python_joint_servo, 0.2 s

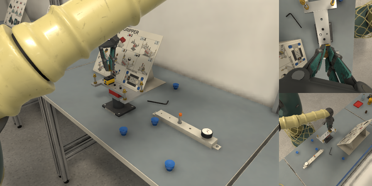R joints 120 31 58 109 -69 -69 -163, 688 -61 192, 0 0 -100, -76 65 0, 11. Torso joints 643. Camera -61 -647 576, 76 44 -48, 50 -87 -1
arm.servo_j([2.103, 0.537, 1.008, 1.903, -1.202, -1.197, -2.842])
arm.gripper.move(0.011)
torso.move(0.643)

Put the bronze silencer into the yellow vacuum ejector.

arm.servo_j([2.081, 0.529, 0.998, 1.904, -1.225, -1.167, -2.861])
arm.gripper.move(0.000)
